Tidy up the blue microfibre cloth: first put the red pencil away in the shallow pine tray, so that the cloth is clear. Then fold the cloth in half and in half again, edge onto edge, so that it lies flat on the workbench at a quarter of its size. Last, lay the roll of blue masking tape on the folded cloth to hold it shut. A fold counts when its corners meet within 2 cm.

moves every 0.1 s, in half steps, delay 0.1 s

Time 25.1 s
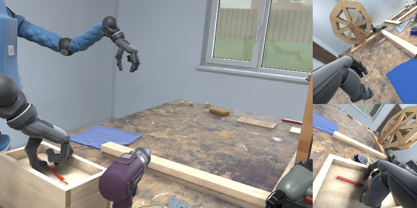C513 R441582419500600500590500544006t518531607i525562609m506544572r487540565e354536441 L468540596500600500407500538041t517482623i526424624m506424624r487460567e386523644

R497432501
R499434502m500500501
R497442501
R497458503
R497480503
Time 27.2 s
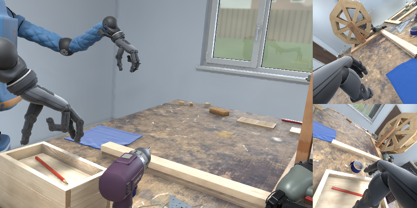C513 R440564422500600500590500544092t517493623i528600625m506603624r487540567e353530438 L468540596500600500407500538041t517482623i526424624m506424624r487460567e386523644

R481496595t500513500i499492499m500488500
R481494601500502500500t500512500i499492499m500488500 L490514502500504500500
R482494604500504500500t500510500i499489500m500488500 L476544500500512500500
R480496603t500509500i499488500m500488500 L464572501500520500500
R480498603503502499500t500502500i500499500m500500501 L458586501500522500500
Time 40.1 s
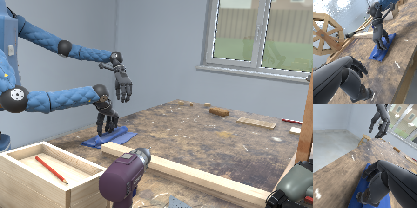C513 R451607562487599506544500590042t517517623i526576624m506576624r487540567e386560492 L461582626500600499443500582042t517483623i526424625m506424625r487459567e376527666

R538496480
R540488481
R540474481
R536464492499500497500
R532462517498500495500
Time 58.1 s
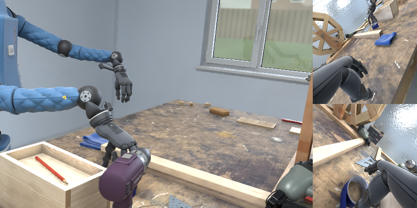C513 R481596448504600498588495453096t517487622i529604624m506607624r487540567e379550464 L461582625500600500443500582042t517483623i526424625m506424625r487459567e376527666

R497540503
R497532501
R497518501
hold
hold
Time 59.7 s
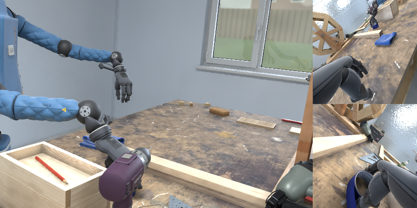C513 R481605448504600498588495453078t516502624i528600626m506594625r487541564e379552467 L461582625500600500443500582042t517483624i526424625m506424625r487459567e376527666

Rt502515500m500494500r500500497
hold
Rt501513500m500493500r500500497
hold
R497494503
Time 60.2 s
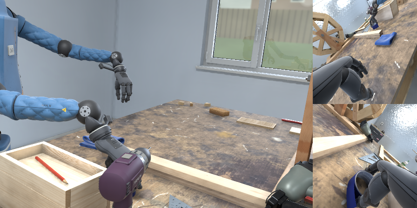C513 R481605448504600498588495453075t517505624i528599626m506593625r487541559e379552467 L461582625500600500443500582042t517483624i526424625m506424625r487459567e376527666

Ri500494501r500501498
hold
hold
R497472501t501514499i500496500m500492499r500502499
R497448501
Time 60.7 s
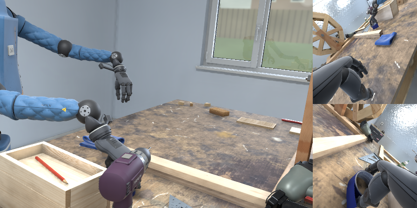C513 R481604449504600498588495453073t517505624i528596626m506593625r487542557e379552467 L461582625500600500443500582042t517483624i526424625m506424625r487459567e376527666

R497442501
R497452503
R497470501
hold
hold
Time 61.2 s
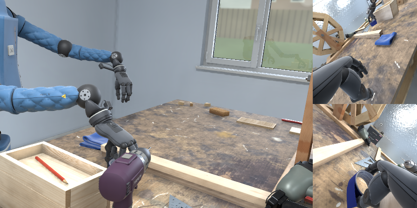C513 R481593448504600498588495453072t517506624i528595626m506593624r486543556e378550464 L461582626500600500443500582042t517483624i526424625m506424625r487459567e376527666

R493478521500490500500
R485460544500480500500
R477452564501476498500
R473456578500474500500
R475470574500470500500
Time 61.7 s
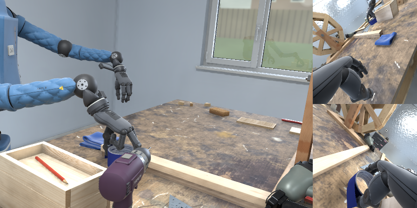C513 R478586459505600498594495466072t517506624i528595626m506593624r486543556e375550462 L461582625500600500443500582042t517483624i526424625m506424625r487459567e376527666

R478484563500468500500
R482490555502466501500
R482492553502464501500t499513500i501497501m500491500
R480494559500464500500
R477494566500466500500
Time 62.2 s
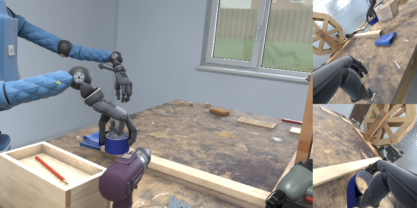C513 R473583476505600500600495498072t516506624i528596626m506593624r486543556e371550459 L461582625500600500443500582042t517483623i526424625m506424625r487459567e376527666

R477496571502466501500t501514500i501497500
R477496571500464500500
R477496571500464500500
R476496573502466501500
R476496573502466501500i501498501
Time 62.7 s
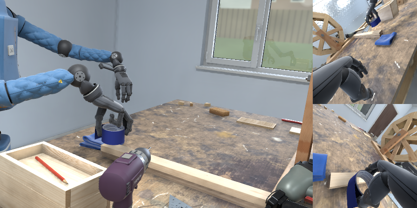C513 R467583495505600501595495531071t516506624i528595626m506593625r486543556e371550459 L461582625500600500443500582042t517483623i526424625m506424625r487459567e376527666

R477496571500464500500i501498501
R478496569500464500500i501498501
R478498569502464501500i501497501
R478498563502464501500i501496501
R479498556500466500500i501496501
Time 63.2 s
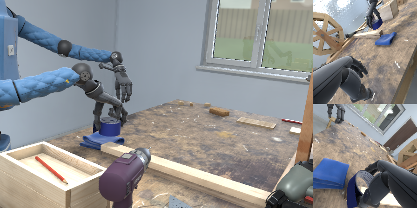C513 R461583515503600503579495562072t516506624i528597626m506593625r486543556e374550461 L461582626500600500443500582042t517483623i526424625m506424625r487459567e376527666

R482498555501466498500i501496500
R481498557501466498500i501496500
R477502571500468500500i501497500
R474508582502470501500i501498501
R476512573502472501500i501499501m499491500
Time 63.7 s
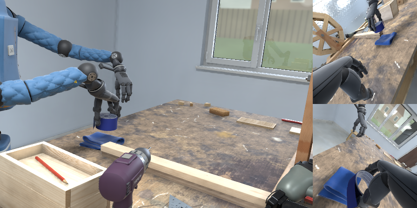C513 R455584532503600504555495583071t516506624i528595626m506593625r486543556e380551466 L461582626500600500443500582042t517483624i526424625m506424625r487459567e376527666

R482518553500472500500i501498501m499491500
R487534534500482500500i501496501m499491500
R492548518t501513500i501496501m499491500
R493544506i501496501m499491500
R494532499i501496501m499492500
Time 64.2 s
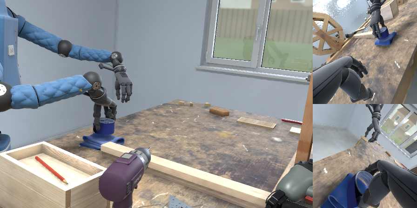C513 R452593543501600505541495591073t516506624i528597626m506593625r486543556e382554474 L461582626500600500443500582042t517483624i526424625m506424625r487459567e376527666

R494520493i501496500m499492499
R493512490i501496500m499492499
R492510488i501497500m499492499
R492510490t500515499i501497500m499490499
R494506493i501497500
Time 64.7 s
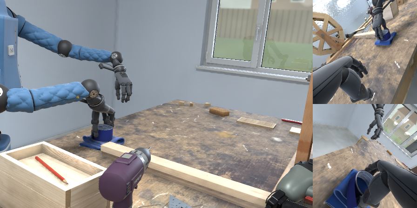C513 R451599541502600505541495591072t517506624i528595626m506593624r486543556e380556473 L461582626500600500443500582042t517483624i526424625m506424625r487459567e376527666

Ri501497500
Ri501497501m499489500
Ri502497501m499489500
Ri502497501m499489500
Ri502497500m499489499
Rt500507500i501499500m500495500
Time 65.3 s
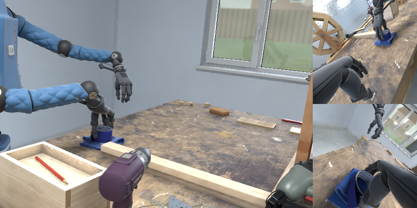C513 R450600540502600505541495591071t516506624i528594625m506593625r486543556e379556472 L461582626500600500443500582042t517483624i526424625m506424625r487459567e376527666

Rt500501500i500501500m500501500
Rt500499500
Rt500499500i500502500m500501500
Rt500498500i500500501m500502500
Rt500498500i500502500m500503500
Rt501490500i500504499m500509500r500498504
Rt502485498i501508498m500511500r500499505
Rt501485498i501508498r500499505
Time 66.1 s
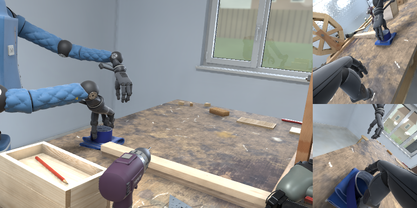C513 R450600540502600505541495591083t516500624i528599625m506598625r486543557e379556473 L461582626500600500443500582042t517483624i526424625m506424625r487459567e376527666

Rt500492498i500504499r500499506
Rt500498500r500499505
Rr500499504
Rr500499502
hold
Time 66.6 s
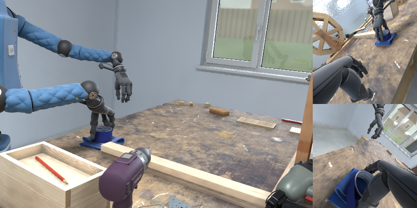C513 R450600540502600505541495591096t517486622i529606623m506607625r487541565e379556473 L461582626500600500443500582042t517483624i526424625m506424625r487459567e376527666

R497484501r500500501
R497460501
R498438499
R498430495
R498436479
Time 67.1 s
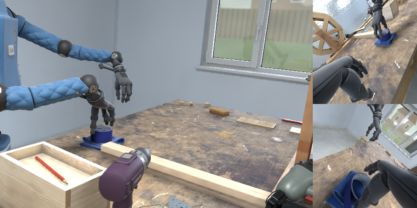C513 R450592540502600505541495591096t517487622i529606623m506607625r487540567e380554471 L461582626500600500443500582042t517483624i526424625m506424625r487459567e376527666

R496444454
R495450434e492476459
R494454421e484472453
R493458413e482466452
R494456412
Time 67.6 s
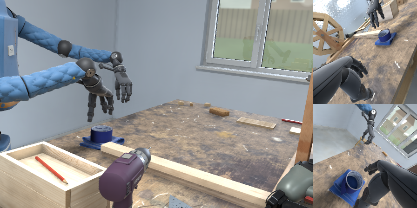C513 R450578526502600505541495591096t517487622i529606623m506607625r487540567e379547461 L461583626500600500443500582042t517483623i526424625m506424625r487459567e376528666

R493460422
R496468437
R497478459
R497488483
hold
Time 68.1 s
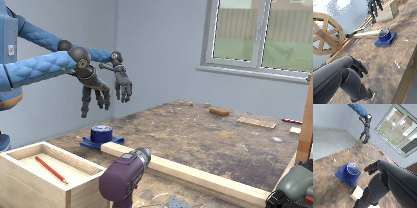C513 R449569507502600505541494591096t517487622i529606623m506607625r487540567e374538450 L461582625500600500443500582042t517483624i526424625m506424625r487459567e376527666

hold
hold
hold
hold
hold
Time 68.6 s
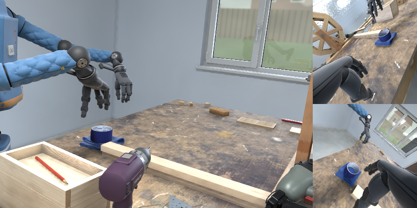C513 R449568506502600505541495591096t517487622i529606623m506607625r487540567e374538450 L461582625500600500443500582042t517483624i526424625m506424625r487459567e376527666

hold
hold
hold
hold
hold
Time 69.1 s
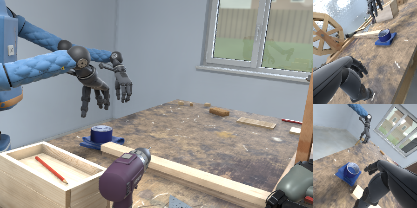C513 R449568507502600505541495591096t517487622i529606623m506607625r487540567e374538450 L461582625500600500443500582042t517483623i526424625m506424625r487459567e376527666

done
